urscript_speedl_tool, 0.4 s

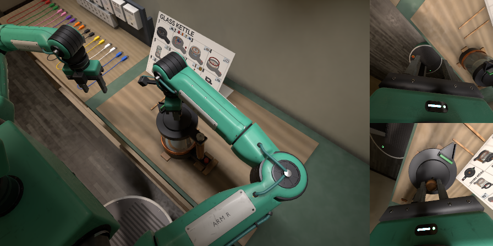R -64 667 438, 0 100 0, 6 0 100, 29. L -358 643 535, 1 100 -1, 100 -1 -9, 59. Base. Camera 916, -5 86 51, 100 6 0

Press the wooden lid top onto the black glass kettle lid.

speedl(in_tool([0.009, 0.008, 0.014, 0.00, 0.00, 0.00]), a=5) # right
rq_move(202) # right
speedl(in_tool([0.000, 0.000, 0.000, 0.00, 0.00, 0.00]), a=5) # left
rq_move(118) # left
set_base([0.000, 0.000, 0.000])
